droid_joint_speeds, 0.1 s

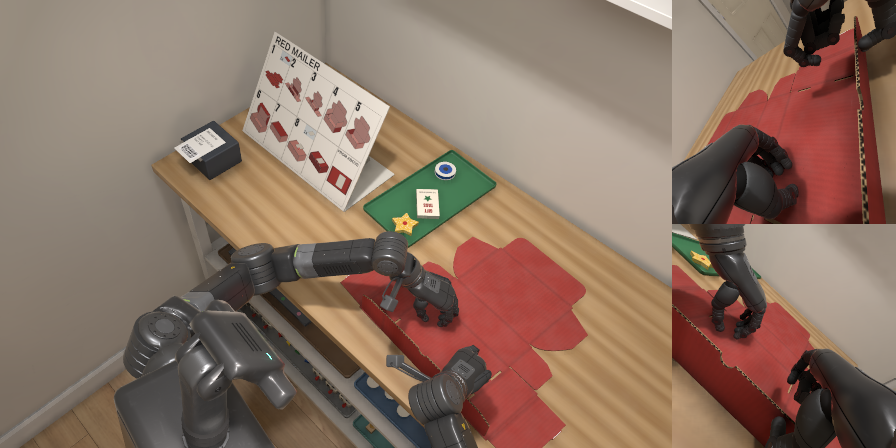R joints 74 37 -63 120 36 -83 57, 528 -84 862, 19 5 -98, 95 25 19, 28, tips 16 17 106, 16 76 107, 6 44 74, -10 40 66, -21 39 60. L joints 69 26 -50 87 63 -72 -5, 598 66 818, 3 -3 -100, -64 77 -4, 19, tips 15 -31 124, 21 -65 125, 4 -65 125, -12 -65 122, -28 -67 110. Torso joints 180. Base. Camera 15 -392 2045, 36 51 -78, 81 -58 -1

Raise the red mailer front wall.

[0.05, -0.07, 0.01, -0.18, 0.12, -0.02, -0.11, 0.73, 0.000, 0.000, 0.000, 0.000, 0.000, 0.000, 0.000, 0.000, 0.000, 0.000, 0.000, 0.000, 0.000, 0.000, 0.000, 0.00, 0.00, 0.00, 0.00, 0.00, 0.00, 0.00, 0.61, 0.000, 0.000, 0.000, 0.000, 0.000, 0.000, 0.000, 0.000, 0.000, 0.000, 0.000, 0.000, 0.000, 0.000, 0.000, 0.000, 0.000, 0.000, 0.00]
